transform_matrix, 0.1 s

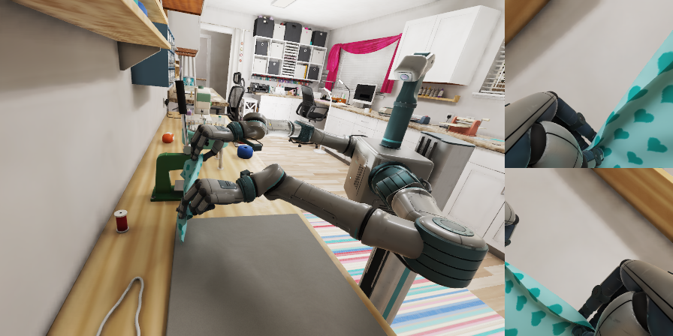R 663 266 196, 55 34 -77, 47 63 62, 0, tips 17 30 120, 23 45 118, 4 41 120, -8 28 64, -17 31 57. L 605 431 122, 59 30 -75, -57 -50 -65, 0, tips 17 -43 122, 24 -60 122, 6 -54 125, -8 -29 64, -17 -31 56. Camera 402 848 431, 13 -92 -37, -98 -19 11
right matrix: -0.689 0.475 0.548 0.663 0.701 0.628 0.338 0.266 -0.183 0.617 -0.765 0.196; gripper: 0.000; thumb: 0.017 0.030 0.120; index: 0.023 0.045 0.118; middle: 0.004 0.041 0.120; ring: -0.008 0.028 0.064; little: -0.017 0.031 0.057
left matrix: 0.566 -0.573 0.593 0.605 -0.815 -0.496 0.299 0.431 0.123 -0.652 -0.748 0.122; gripper: 0.000; thumb: 0.017 -0.043 0.122; index: 0.024 -0.060 0.122; middle: 0.006 -0.054 0.125; ring: -0.008 -0.029 0.064; little: -0.017 -0.031 0.056

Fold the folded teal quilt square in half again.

right matrix: -0.690 0.474 0.547 0.653 0.700 0.628 0.339 0.260 -0.182 0.617 -0.765 0.191; thumb: 0.016 0.038 0.117; index: 0.021 0.041 0.116; middle: 0.005 0.038 0.118; ring: -0.008 0.028 0.063; little: -0.016 0.031 0.058
left matrix: 0.567 -0.563 0.601 0.592 -0.814 -0.495 0.304 0.425 0.126 -0.662 -0.739 0.114; thumb: 0.017 -0.063 0.113; index: 0.023 -0.053 0.121; middle: 0.005 -0.041 0.118; ring: -0.008 -0.029 0.063; little: -0.016 -0.031 0.057
